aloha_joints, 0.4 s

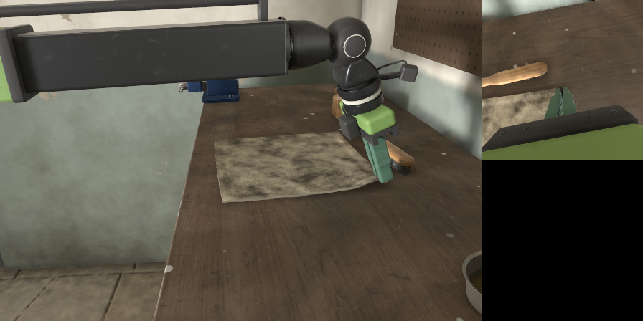R joints -6 347 4 -69 -3, 1002 117 910, 35 10 -93, 15 -99 -5, 6. Torso joints 649. Camera 737 -536 1227, 1 92 -39, 100 -3 -4
[-0.104, 0.347, 0.070, -1.206, -0.050, 0.05, 0.649]

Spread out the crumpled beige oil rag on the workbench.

[-0.106, 0.351, 0.057, -1.222, -0.040, 0.07, 0.649]
